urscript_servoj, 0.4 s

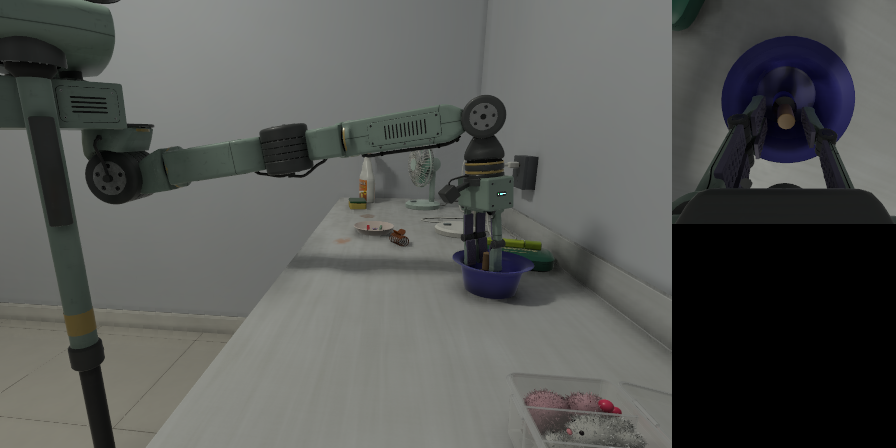R joints 40 99 90 19 88 93 142, 703 -561 62, 6 -7 -100, -35 -93 5, 40. Torso joints 530. Camera 103 -905 275, 59 78 -23, 80 -61 0
servoj([0.6996, 1.7245, 1.5731, 0.3283, 1.5327, 1.6239, 2.4715])
rq_move(171)
set_torso([0.530])

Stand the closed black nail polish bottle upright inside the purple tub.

servoj([0.6529, 1.8170, 1.5493, 0.4121, 1.5081, 1.7130, 2.4277])
